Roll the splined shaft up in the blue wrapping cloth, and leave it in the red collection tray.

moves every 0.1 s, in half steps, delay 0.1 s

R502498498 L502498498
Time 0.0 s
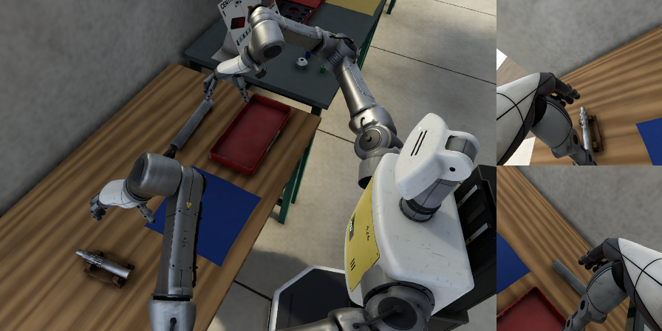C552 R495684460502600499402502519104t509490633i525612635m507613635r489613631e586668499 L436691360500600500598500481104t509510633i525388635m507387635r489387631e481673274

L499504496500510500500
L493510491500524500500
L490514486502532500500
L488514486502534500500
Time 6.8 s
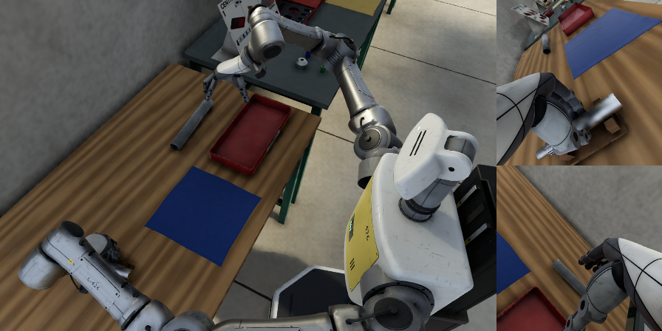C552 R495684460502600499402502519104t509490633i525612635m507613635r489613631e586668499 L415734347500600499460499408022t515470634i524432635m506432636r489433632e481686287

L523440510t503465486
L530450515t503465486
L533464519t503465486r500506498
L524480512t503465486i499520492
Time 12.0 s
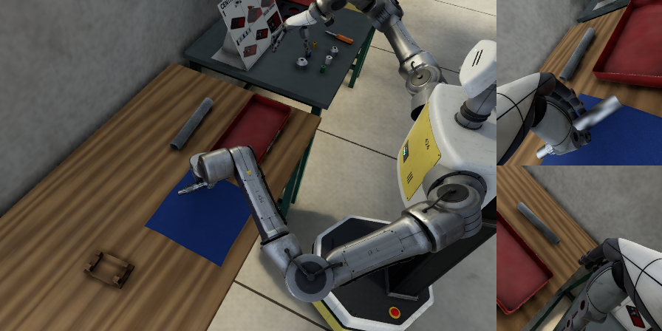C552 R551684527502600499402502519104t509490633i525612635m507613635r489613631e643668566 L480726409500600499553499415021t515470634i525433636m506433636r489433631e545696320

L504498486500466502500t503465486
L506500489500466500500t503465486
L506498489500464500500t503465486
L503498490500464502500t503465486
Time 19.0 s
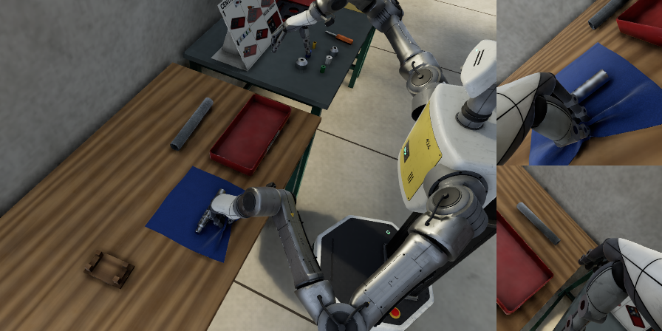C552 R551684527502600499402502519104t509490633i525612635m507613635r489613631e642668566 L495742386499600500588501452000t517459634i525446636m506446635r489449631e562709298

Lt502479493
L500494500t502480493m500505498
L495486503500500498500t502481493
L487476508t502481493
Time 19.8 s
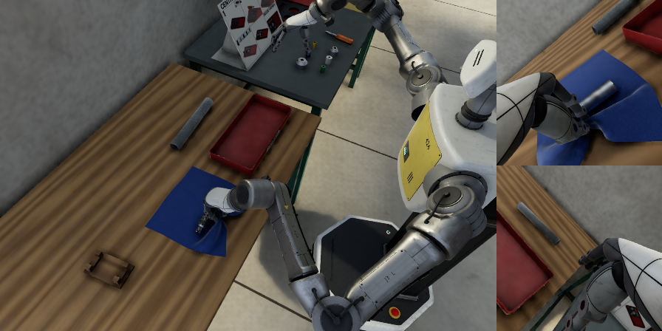C552 R551684527502600499402502519104t509490633i525612635m507613635r489613631e642668566 L489735390500600500587500451000t517458634i525445636m506445635r489449631e556705304

L454484523t502481493
L452496523t502481493
L454506525t502481493
L458512526t502481493
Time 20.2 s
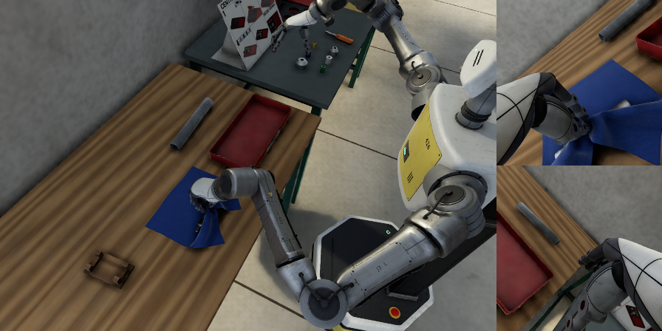C552 R551684527502600499402502519104t509490633i525612635m507613635r489613631e642668566 L479733395501600500587499451000t517458634i525445636m506445635r489449631e550703314

L464520521t502481493
L471526516t502481493
L480528513t502481493
L489526508t502481493
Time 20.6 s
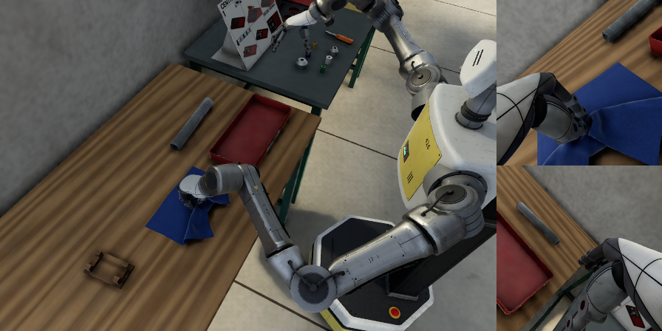C552 R551684527502600499402502519104t509490633i525612635m507613635r489613631e642668566 L471738400501600500587499451000t517458634i526445636m506445635r489449631e548705321

L496516501t502481493
Lt502482493
Lt502482493
Lt502482493
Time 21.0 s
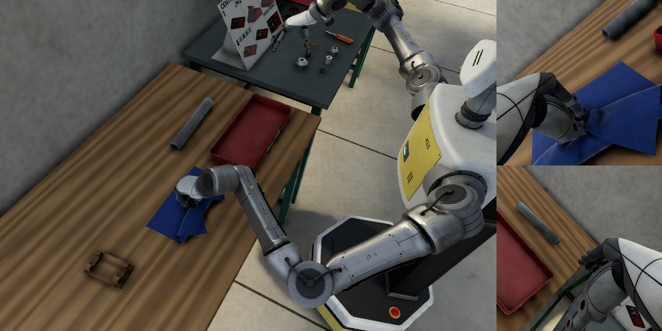C552 R551684527502600499402502519104t509490633i525612635m507613635r489613631e642668566 L469740401500600500587500451000t517457634i526444636m506445636r489449631e548706322

L503504496t502483493i497512495m500505497r500499500
L500504498t501491496i498505498m500499498r500494501
L498502500t499503499i499493500m500492499r500492500
L496498499t499508500i500489499m500489500r500489500
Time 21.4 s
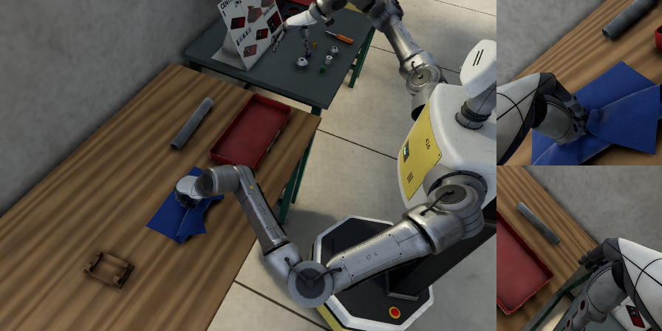C552 R551684527502600499402502519104t509490633i525612635m507613635r489613631e642668566 L469741401501600500587499451000t517457633i525443636m507442634r489444632e548706322

L496488497t498510501i500489499m500490501
L501468496t498510501i500493500m500495501r500492500
L507458491503500505500t499507501i500498500
L518464487509500518500t500502500
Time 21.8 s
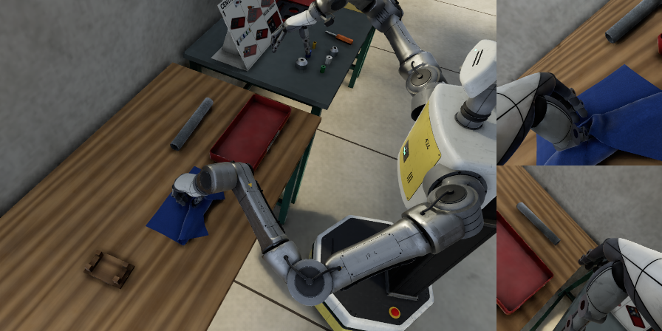C552 R551684527502600499402502519104t509490633i525612635m507613635r489613631e642668566 L468735401499600501587501451019t516468634i525433635m507433635r489434631e547704321

L529476480516500529500t500498500i500501500
L536484477520500531500
L534488479516500527500e544536450
L520494489508500515500
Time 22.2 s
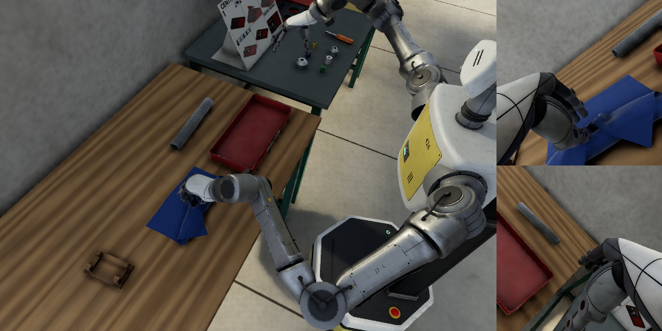C552 R551684527502600499402502519104t509490633i525612635m507613635r489613631e642668566 L474731397478597512585525453017t516466634i525433635m507433635r489433631e556712309

L507500497
hold
hold
hold
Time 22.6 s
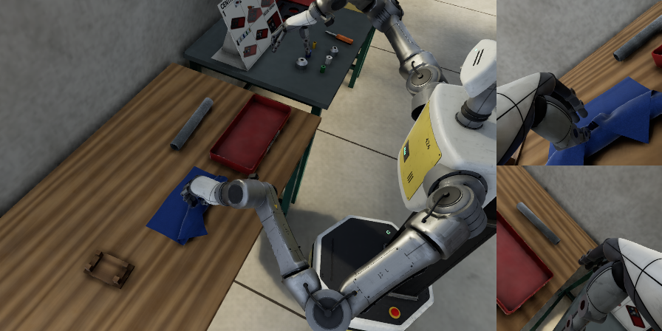C552 R551684527502600499402502519104t509490633i525612635m507613635r489613631e642668566 L474731397476596513584527453016t516466634i525434635m507433635r489433631e557712308

hold
Lt501494500i501490502m500497501
Lt505474496i503463500m500481505r500488503
Lt510451484i503436488m500448503r498461503
